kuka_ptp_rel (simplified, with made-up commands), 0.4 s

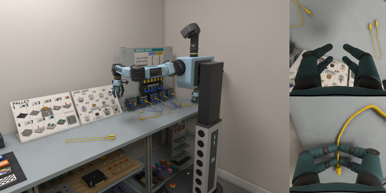R joints 2 77 -36 83 78 -57 -88, 338 -522 -7, -3 0 -100, 2 100 0, 0, tips 19 -7 110, 19 9 110, -19 8 109, -19 -8 109. L joints 70 82 -68 98 87 -92 -50, 436 453 251, 1 0 -100, -42 91 0, 24, tips 18 20 131, 19 -20 131, -19 -20 131, -19 20 131. Torso joints 832. Base. Camera -795 1304 626, 71 -66 -25, -68 -73 -2

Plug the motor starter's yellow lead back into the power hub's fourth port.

R: PTP_REL {A1 0.89, A2 5.96, A3 1.99, A4 6.76, A5 3.35, A6 -5.23, A7 4.22}
R: SET_thumb({thumb_x 0.0, thumb_y -1.3, thumb_z 1.7})
R: SET_index({index_x 0.0, index_y 1.8, index_z 2.1})
R: SET_middle({middle_x 0.0, middle_y 2.4, middle_z 1.8})
R: SET_ring({ring_x 0.0, ring_y -2.3, ring_z 1.8})
L: PTP_REL {A1 -0.02, A2 0.08, A3 -0.01, A4 0.02, A5 0.03, A6 0.06, A7 -0.05}
L: GRIP(24.7)
